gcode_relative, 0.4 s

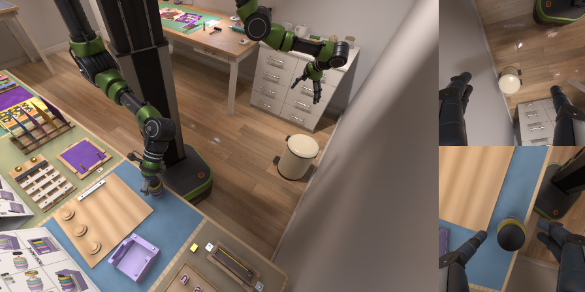R 429 -231 91, -18 -12 -98, -66 75 2, 84, tips 0 -51 145, 12 50 146, -12 50 147. L 443 594 169, 0 0 -100, -100 0 0, 126, tips 0 75 145, 12 -74 147, -12 -74 147. Base. Camera 882 -278 761, -51 40 -76, 59 81 3

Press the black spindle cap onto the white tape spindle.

T1 G91 G1 X0.3 Y1.0 Z-5.5 A-5.1 B5.0 C11.5 S84.0
